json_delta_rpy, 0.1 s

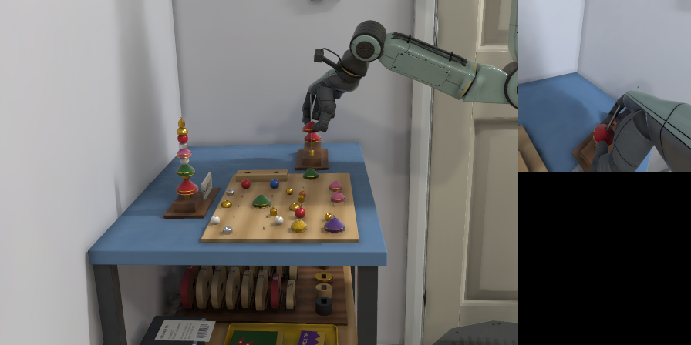R 536 -29 850, 27 15 -95, 50 -87 0, 21, tips 22 28 129, 23 84 131, 8 53 81, -13 50 72. Base. Camera 276 1308 1155, 27 -92 -29, -96 -27 -4

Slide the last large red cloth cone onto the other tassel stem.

{"arm": {"position": {"x": 0.7, "y": 0.3, "z": -11.4}, "grip": 0.06}}
